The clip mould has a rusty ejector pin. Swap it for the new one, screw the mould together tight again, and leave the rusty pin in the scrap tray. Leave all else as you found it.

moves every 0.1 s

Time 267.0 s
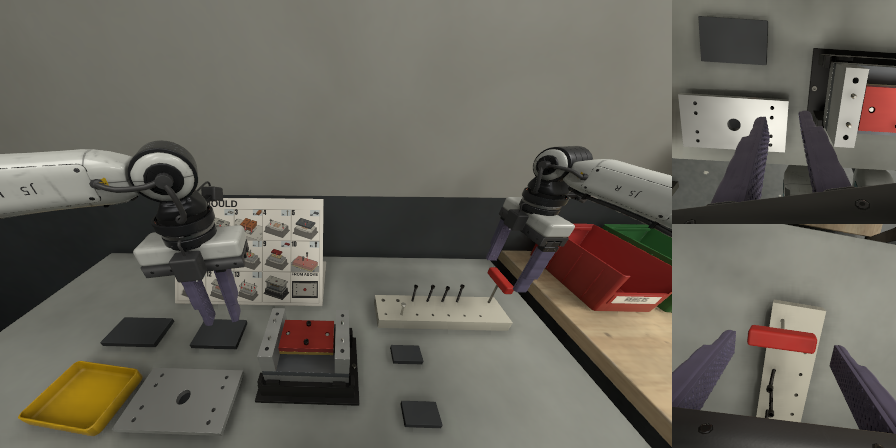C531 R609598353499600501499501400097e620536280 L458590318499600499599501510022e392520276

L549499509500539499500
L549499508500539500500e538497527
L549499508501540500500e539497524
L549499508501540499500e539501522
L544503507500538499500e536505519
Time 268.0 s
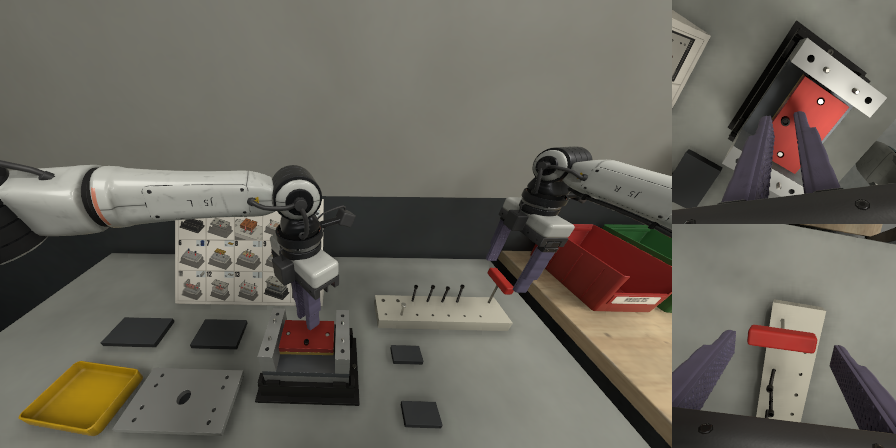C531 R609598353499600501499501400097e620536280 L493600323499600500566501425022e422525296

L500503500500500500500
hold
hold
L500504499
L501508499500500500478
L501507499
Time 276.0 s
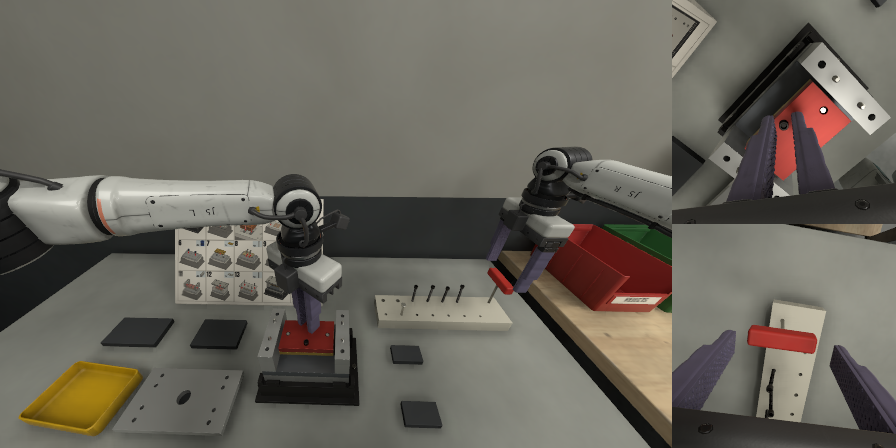C531 R609598353499600501499501400097e620536280 L493602323499600500578500437017e422528296

L500500500500500500483
hold
L500500500
hold
hold
hold
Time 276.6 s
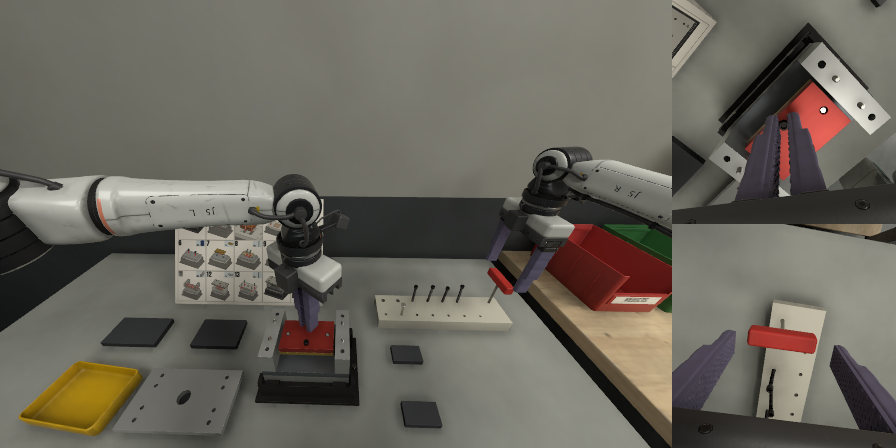C531 R609598353499600501499501400097e620536280 L493602323499600500578500437009e422528296

L500500500500496500500
L500500500500477500500e502493499
L500500500500458500500
L500500500500449501500
L500500500500447501500
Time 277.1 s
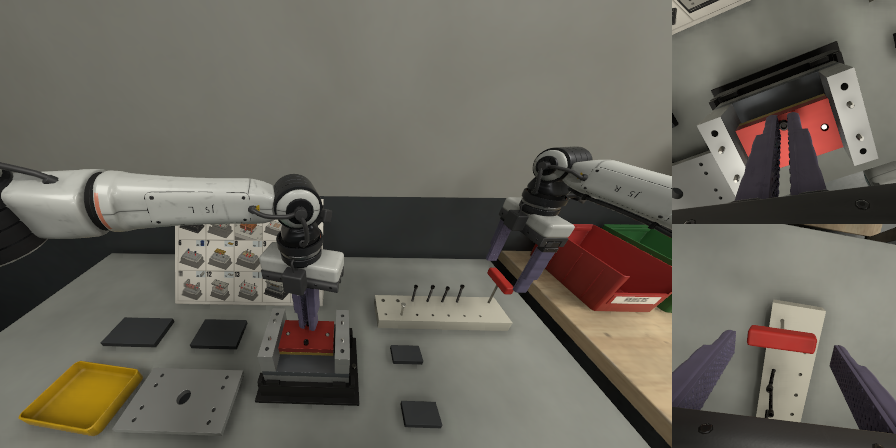C531 R609598353499600501499501400097e620536280 L492602323499600499599501486009e422525296

L500500501500447500500
L500500500500448500500e502491498
L500500500500448500500
L500500500501447500500
L500500500500447500500
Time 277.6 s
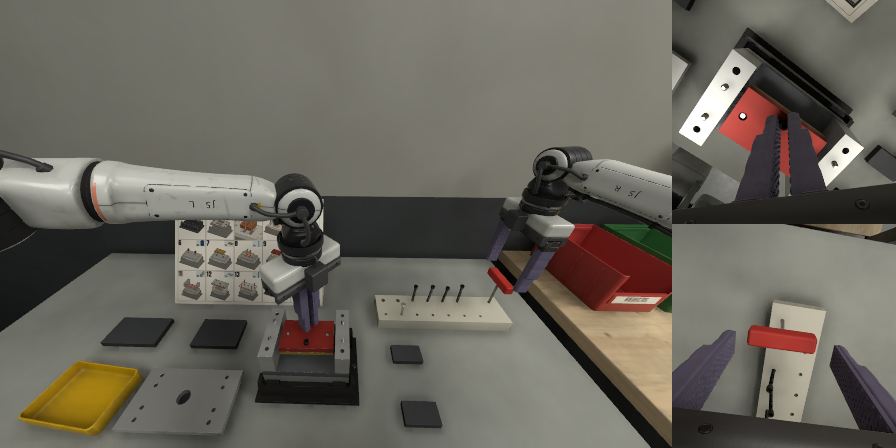C531 R609598353499600501499501400097e620536280 L491602322500600499564501577009e423521295

L499500500500447500500e503489497
L499500500500447500500
L500500500500447500500
L500500500500448500500
L500500500500448500500
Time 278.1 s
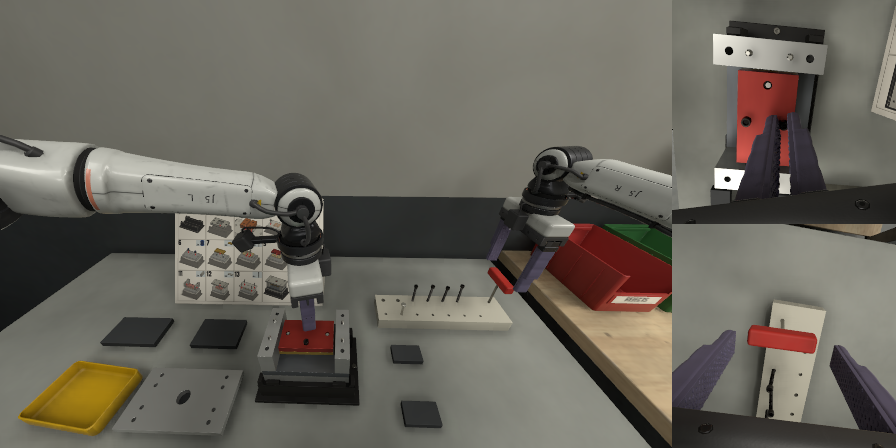C531 R609598353499600501499501400097e620536280 L491602322501600499469501595009e425516294

L500500500500447500500e505487496
L500500500500447500500
L500500499500447501500
L500500499500447501500
L501500499500448500500
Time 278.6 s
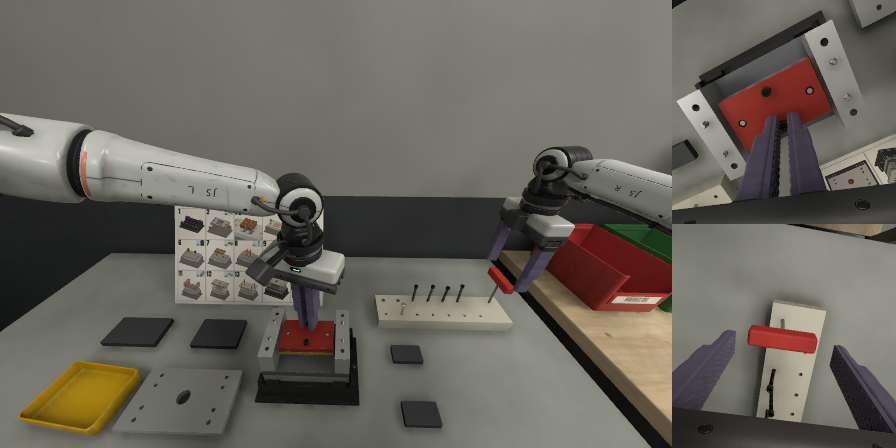C531 R609598353499600501499501400097e620536280 L492602321501600501403501524009e428510292

R500500500 L501500500500448500500
L500500500500447500500e510485494
L500500500500447500500
L500500500500447500500
L500500500500447500500
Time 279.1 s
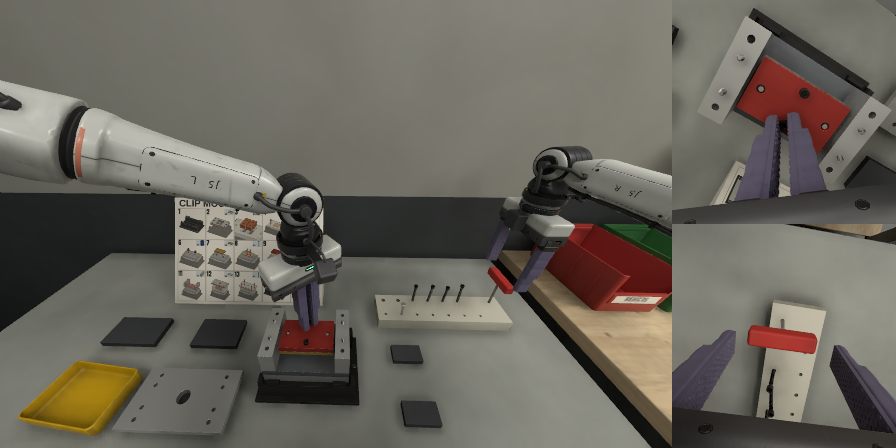C531 R609598353499600501499501400097e620536280 L493602321500600501428501430009e432503289

L500499500500448500500
L500499500500448501500
L500499500500447501500
L500499500500451500514
L500499500500470500508
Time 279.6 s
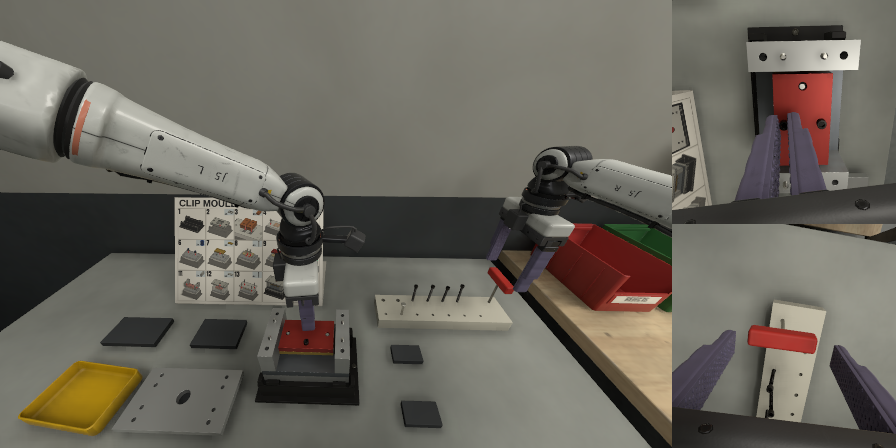C531 R609598353499600501499501400097e620536280 L493601322499600500518501402009e439496285

L500499500500490500500
hold
hold
hold
hold
hold
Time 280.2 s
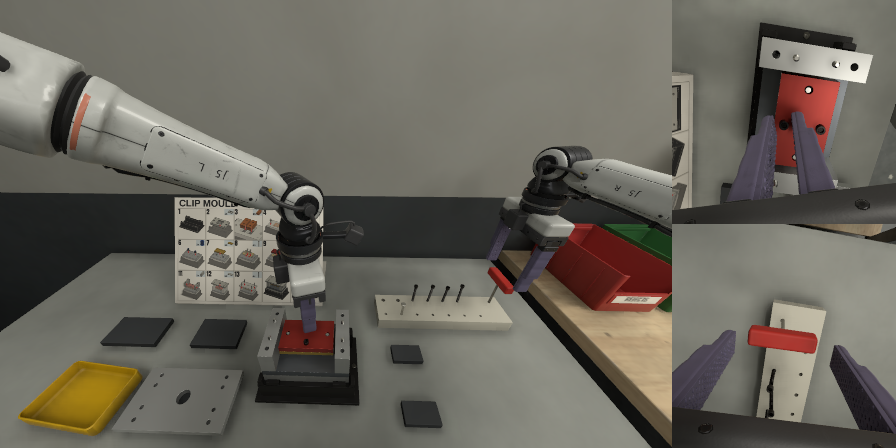C531 R609598353499600501499501400097e620536280 L493601322499600500527501404017e439495284

L500501500500522500500
L500501500500545500500
L500500500500552500500
L500500500500552500500
L500500500500553500500
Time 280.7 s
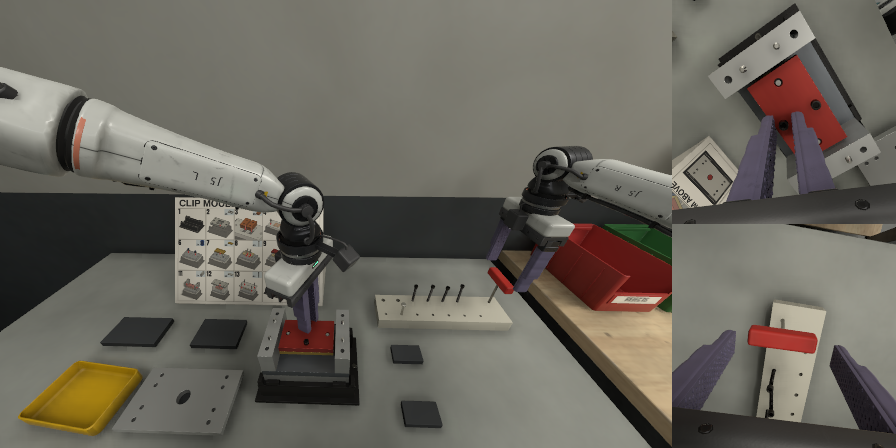C531 R609598353499600501499501400097e620536280 L493601321500600501447500415017e434501288

L500501500500553500500e491511506
L500501500500552500500
L500500500500552500500
L500500500500553500500
L500500500500553500500
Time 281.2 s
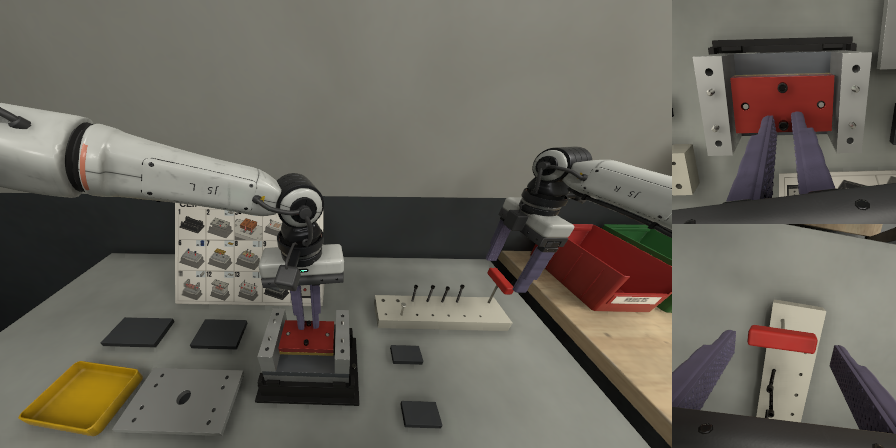C531 R609598353499600501499501400097e620536280 L492602321500600501400500501017e429508291

L500501500500552500500
L500501500500552500500e494510503
L500500500500553500500
L500500500500553500500
L500501500499552500500
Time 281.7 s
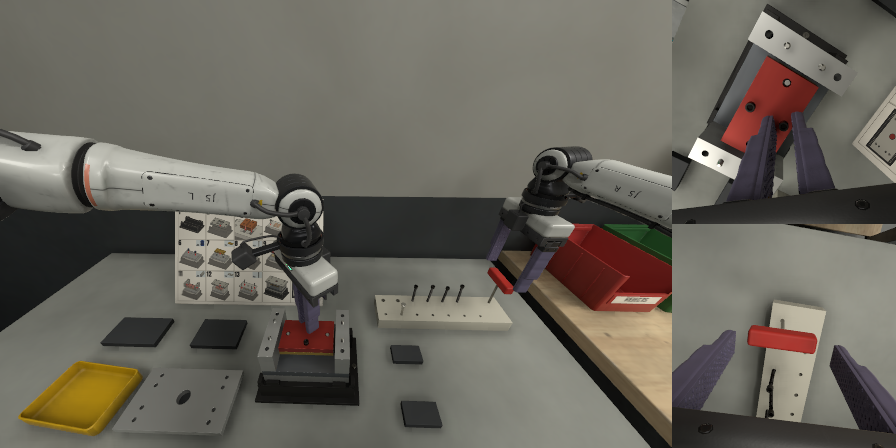C531 R609598353499600501499501400097e620536280 L491602321501600500447500585017e426515293

L500500500499552500500e496508502
L500500500500553499500
L500500500500553500500
L500501500500552500500
L500500500500552500500e498508502
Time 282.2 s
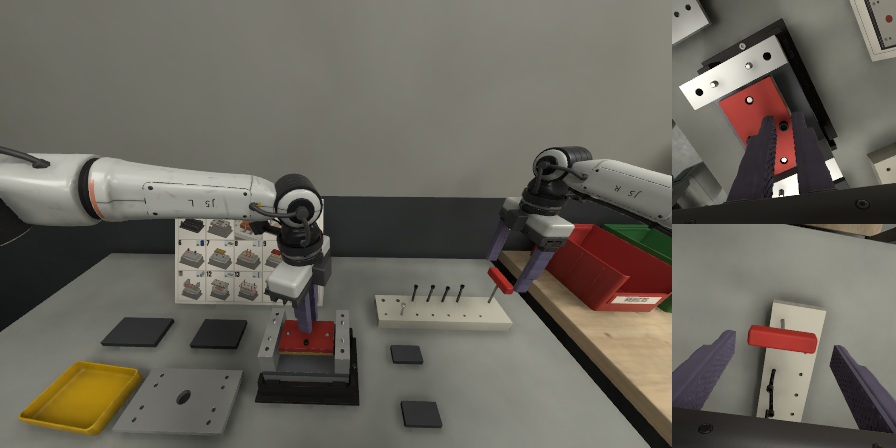C531 R609598353499600501499501400097e620536280 L491602322501600499534501594017e423520295

L500500500500553500500
L500500500500553500500
L500500499500552500500e499505501
L500500500500552500500
L500500500500553500500
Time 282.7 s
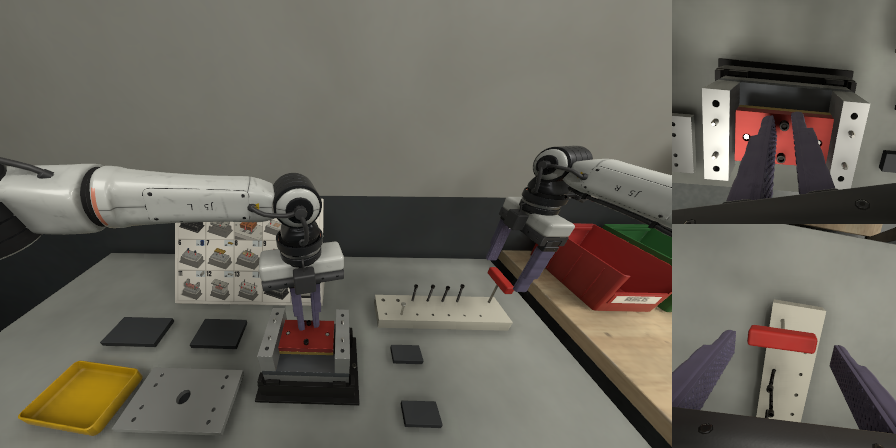C531 R609598353499600501499501400097e620536280 L492602323500600499599500511017e422524295

L500500500500553500500
L500500500500553500500
L500501500500549501500e501503501
L500500500500530500500
L501500500500510500500
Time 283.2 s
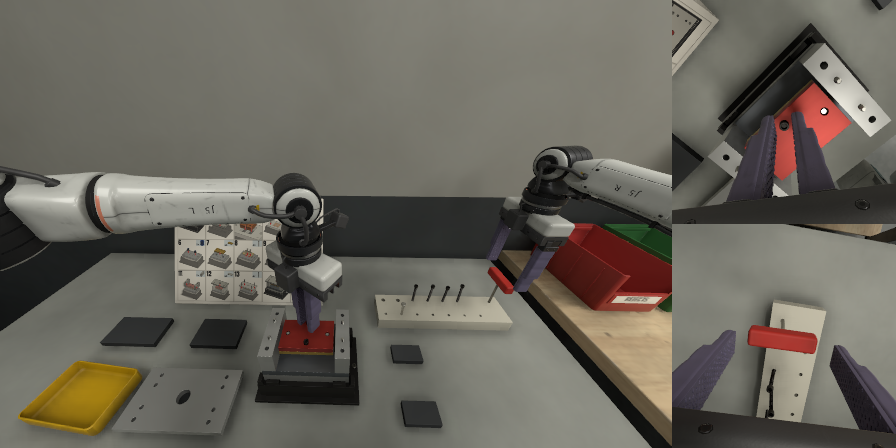C531 R609598353499600501499501400097e620536280 L493602323499600500579500438017e422527296

L500500500
L500500500500500500483
hold
hold
hold
hold
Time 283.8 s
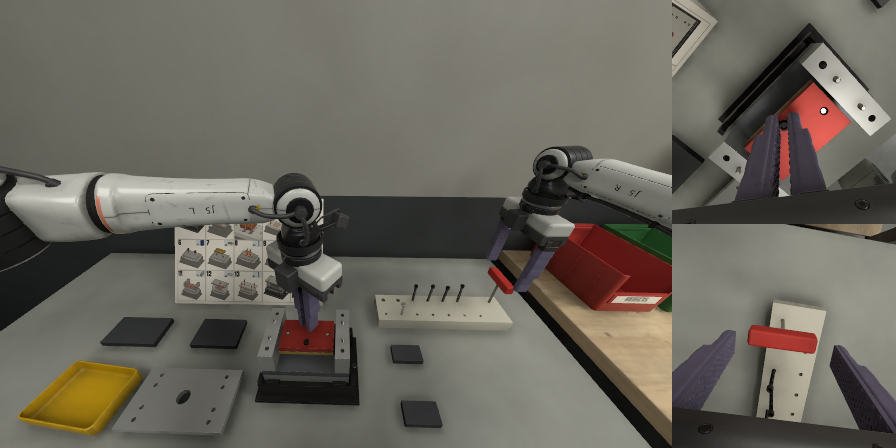C531 R609598353499600501499501400097e620536280 L493602323499600500579501438009e422527296

hold
L500500500500496500500
L500500500500477500500
L500500500500457500500
L500500500500449500500
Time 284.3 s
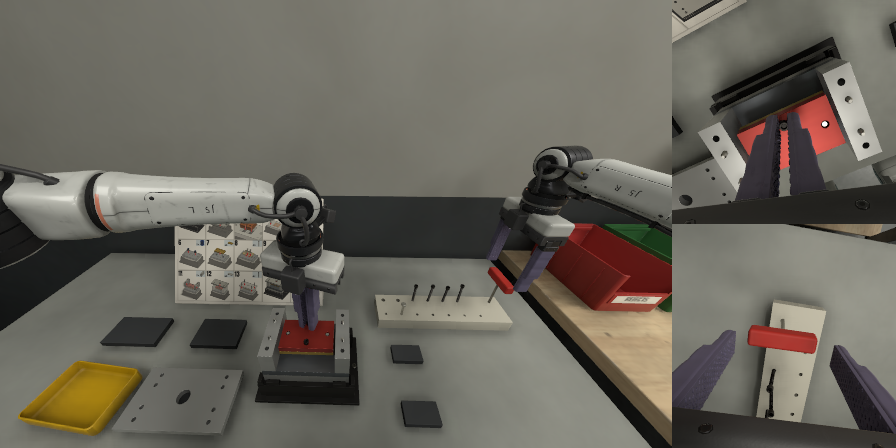C531 R609598353499600501499501400097e620536280 L492602323499600499598501478009e422526296

L500500500500448500500e503491499
L500500500500447500500
L499500500500447500500
L499500500500448500500
L500500500500448500500e503491498
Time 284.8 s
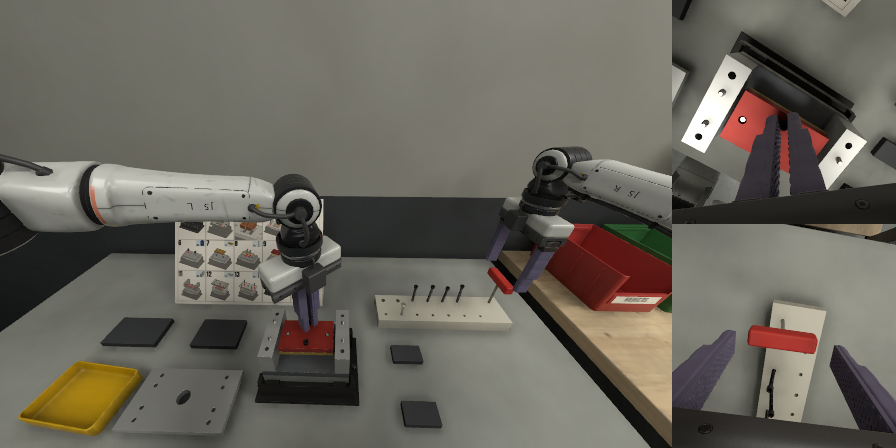C531 R609598353499600501499501400097e620536280 L491602322500600499571501570009e422523295

L500500500500447500500
L500500500500447500500
L500500500500447500500
L500499500500447500500e504489497
L500499500500447500500
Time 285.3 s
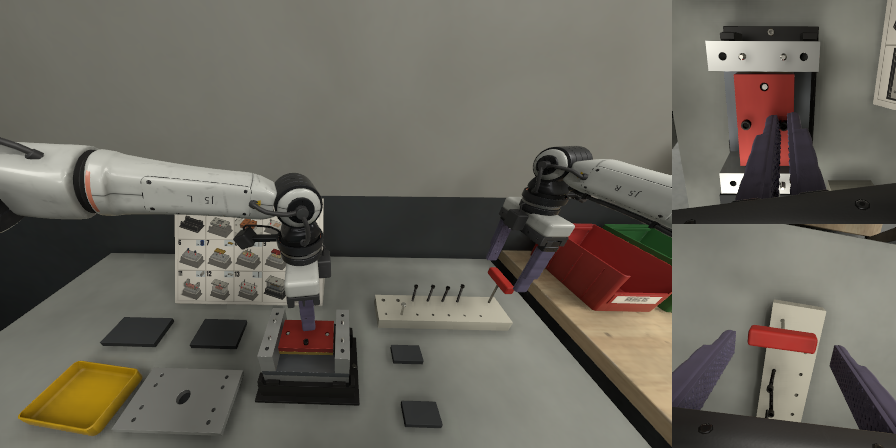C531 R609598353499600501499500400097e620536280 L491602322501600500477501597009e424517294

L500499500500448500500
L500499500500448500500
L500500499500447500500e506486496
L500500499500447500500
L500500499500447500500
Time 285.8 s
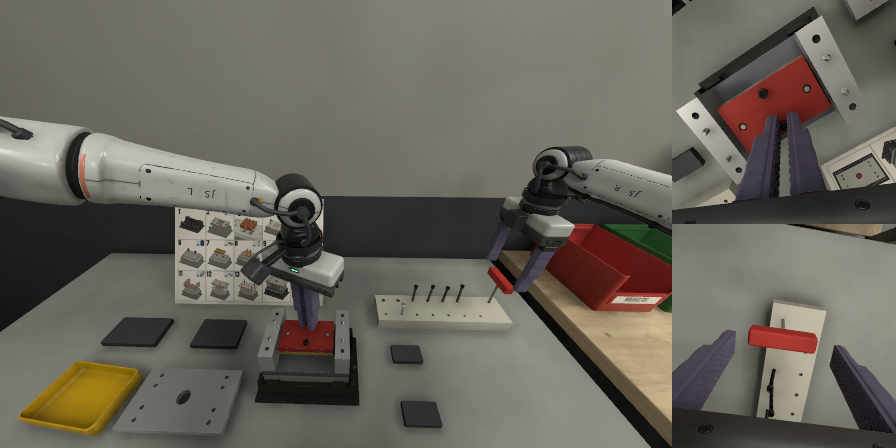C531 R609598353499600501499501400097e620536280 L492602321501600501406501533009e427511292

L500500500500447500500
L500500500500448500500
L500500500500448500500
L500500500500447500500e510486494
L500500500500447500500
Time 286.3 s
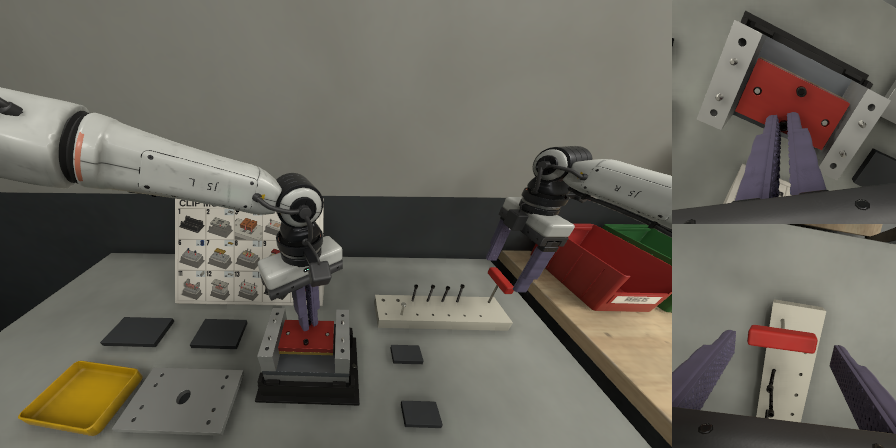C531 R609598353499600501499500400097e620536280 L493602321500600501416501445009e431505290

L500500500500448500500
L500500500500448500500
L500499500500447500500
L501500500500447500500
L501500500500451500514
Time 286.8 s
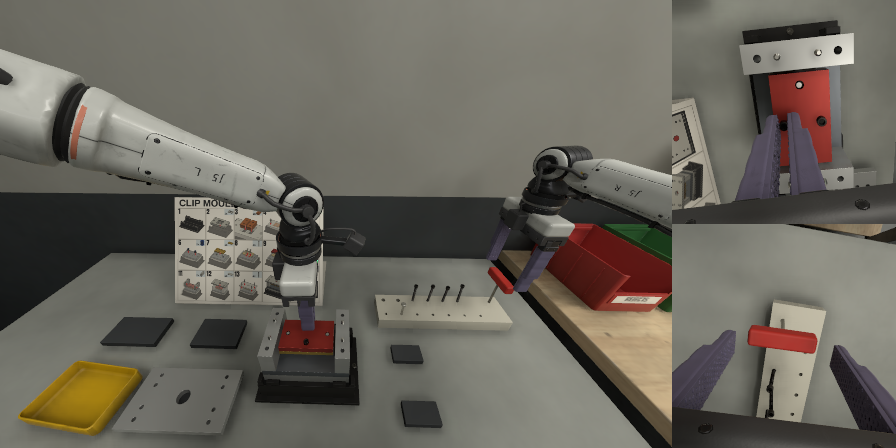C531 R609598353499600501499501400097e620536280 L493601322499600501502501400009e437498286

L500500500500470500508
L500500500500490500500
hold
hold
hold
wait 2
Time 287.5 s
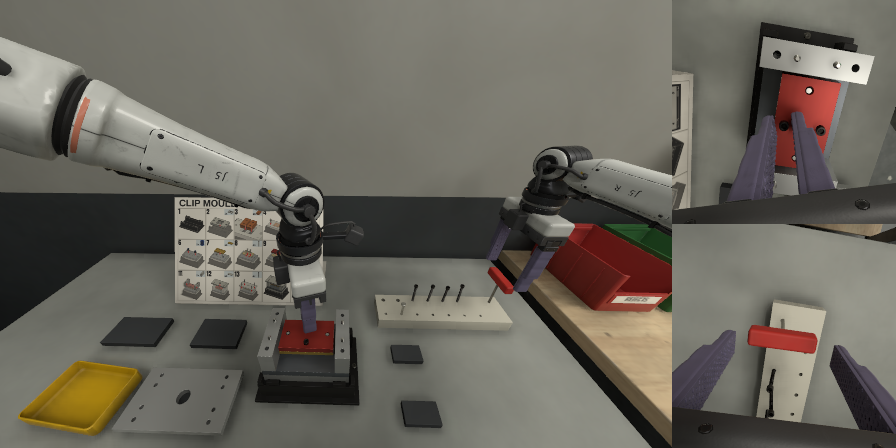C531 R609598353499600501499501400097e620536280 L493601322499600501528501404017e439496285

L500499500500522500500
L500499500500545500500
L500500500500553500500
L500501500500553500500e490512507
L500501500500552500500
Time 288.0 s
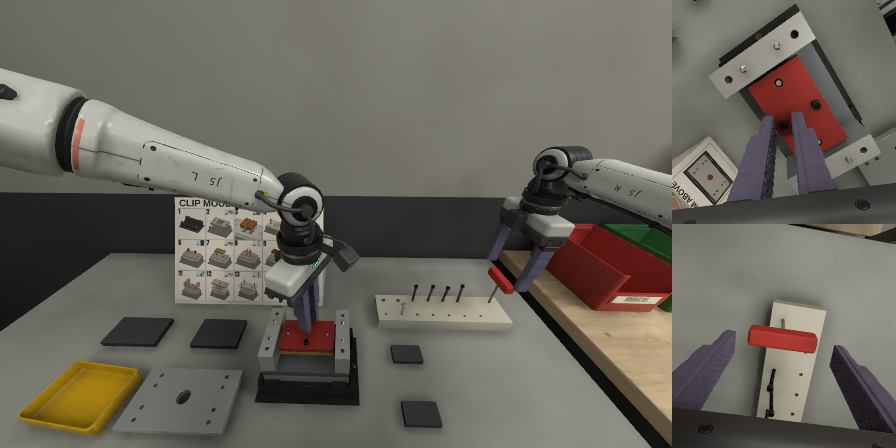C531 R609598353499600501499501400097e620536280 L493602321500600501447501415017e434501288

L500500500500553500500
L500500500500553500500
L500500500500553500500
L500500500500553500500
L500501501500552500500
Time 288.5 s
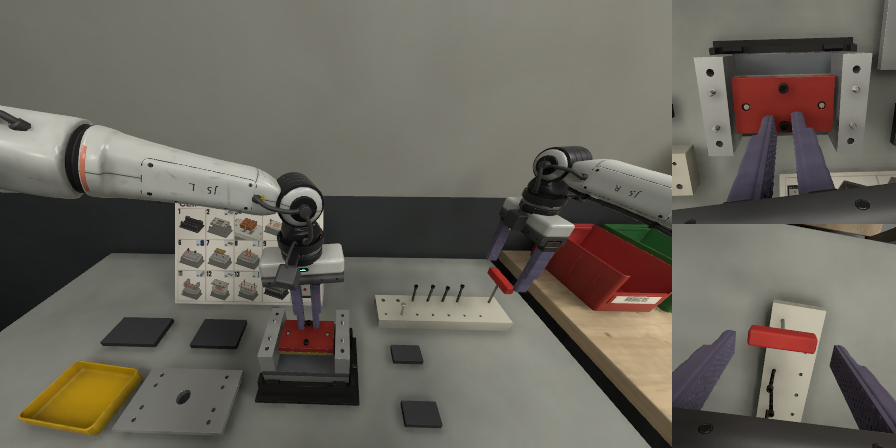C531 R609598353499600501499501400097e620536280 L493601321501600500400501490017e428509291

L500501501500552500500e495509503
L500500500500553500500
L500500499500553500500
L500500499500553500500
L500500500500553499500
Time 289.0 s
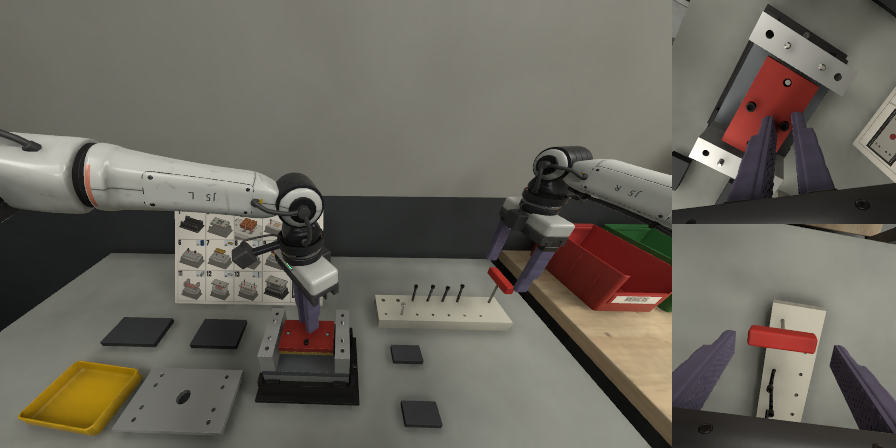C531 R609598353499600501499501400097e620536280 L491601321501600500447501585017e426515293

L500500500500553500500e496508502
L500500500500553500500
L500500499500553500500
L500500500500552500500
L500501500500552500500e499506502
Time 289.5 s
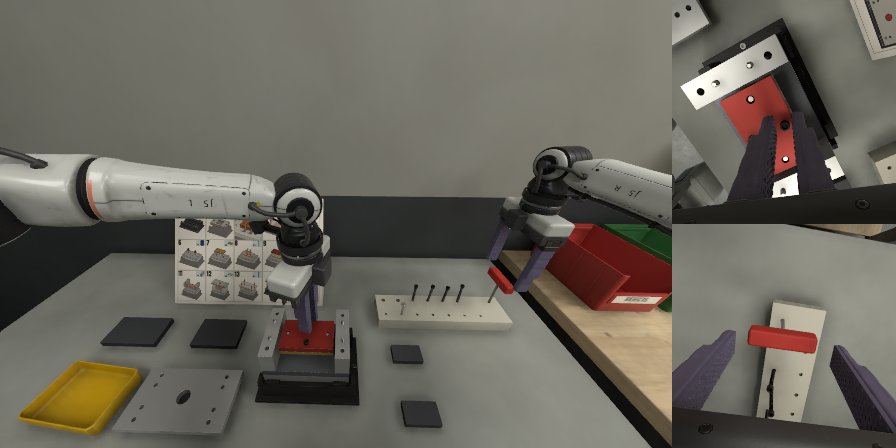C531 R609598353499600501499501400097e620536280 L491601322501600499544500590017e423520295

L500500501500553500500
L500500500500553500500
L500500500500553500500
L500500500500553501500
L500500500500553501500e500505501
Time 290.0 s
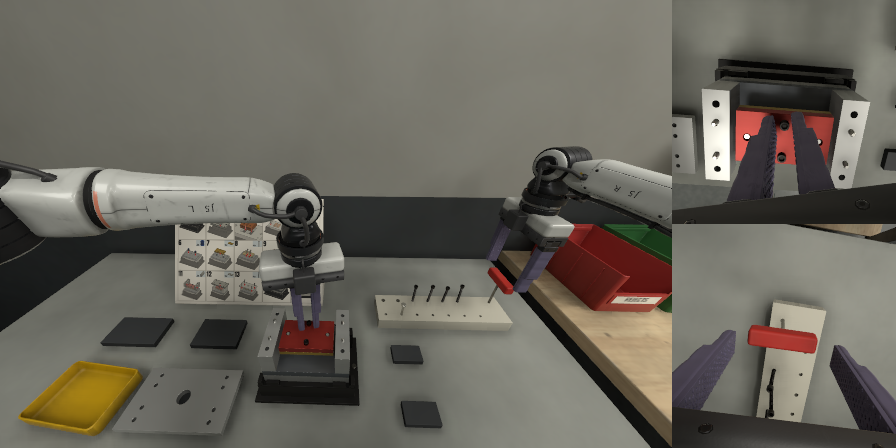C531 R609598353499600501499501400097e620536280 L492602323499600499600501510017e422525296

L500500500500553500500
L499500500500553500500
L499501500500549500500
L500500500500530500500
hold
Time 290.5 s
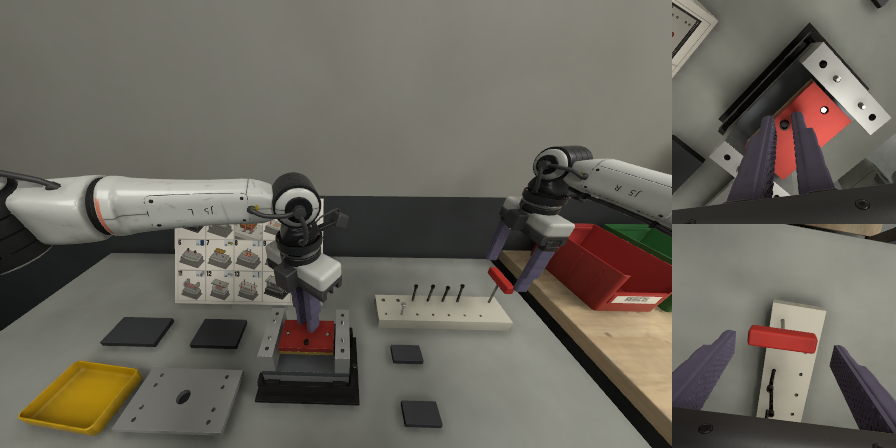C531 R609598353499600501499501400097e620536280 L492601323499600500578501437017e421528296

L501500500500501500500
L500500500500500500483
L500500500
hold
hold
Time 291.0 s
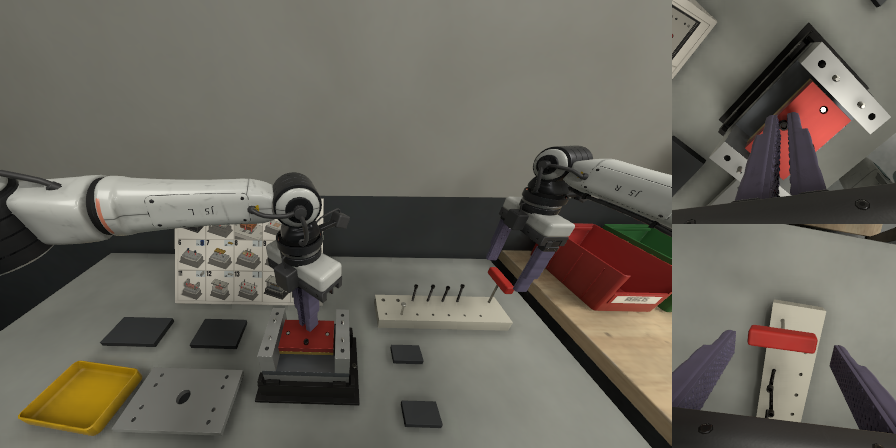C531 R609598353499600501499501400097e620536280 L493601323499600500578501437009e421528296

L500500500500496500500
L500500500500478500500e502492499
L500500500500458500500
L500500500500449500500
L500499500500447500500
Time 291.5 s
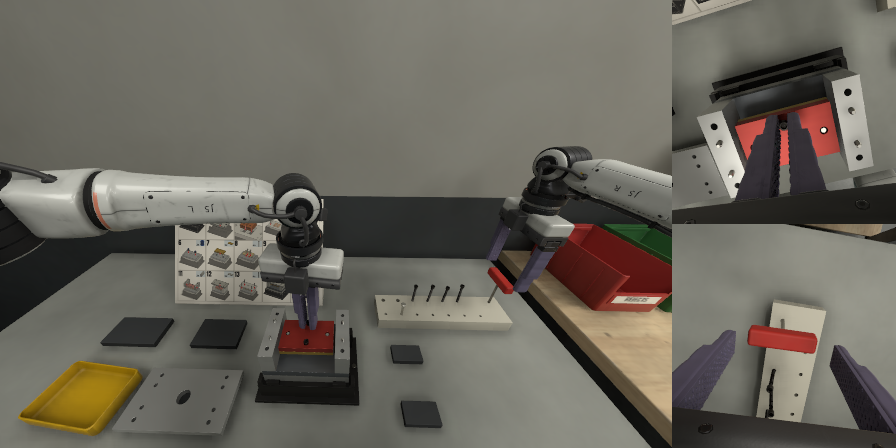C531 R609598353499600501499501400097e620536280 L492602323499600499600501496009e422525296

L500499500500447500500
L500499500500448500500
L500499500500448500500e502490498
L500499500500447500500
L500499500500447500500
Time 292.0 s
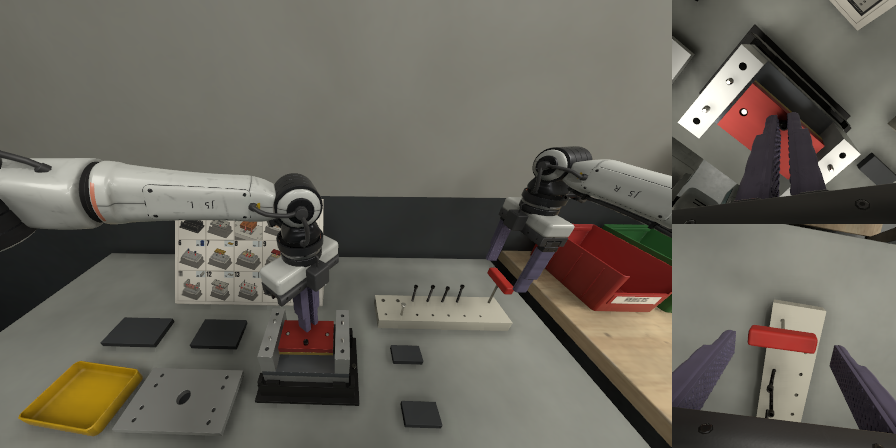C531 R609598353499600501499501400097e620536280 L491602322500600499557501582009e423521295

L500499500500447500500
L500499500500447500500e503490497
L500499500500447500500
L499499500500448500500
L499500500500448500500e504489497
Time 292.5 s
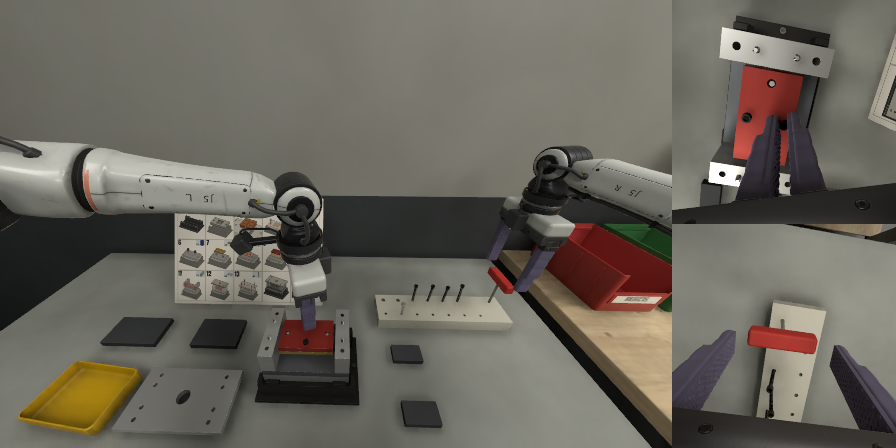C531 R609598353499600501499500400097e620536280 L491601321501600500461501592009e424517294

L499500500500447500500
L499499499500447501500
L499500499500447501500
L500500499500447500500
L500500499500448500500e507487496
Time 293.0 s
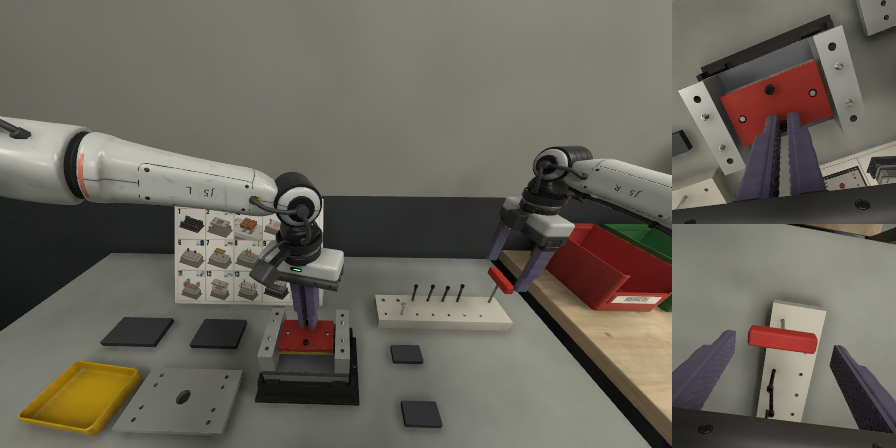C531 R609598353499600501499501400097e620536280 L492601321501600501401501515009e427511292

L500500499500448500500
L500500499500447500500
L500500499499447500500
L500500499499448500500e512486495
L501500500500448501500
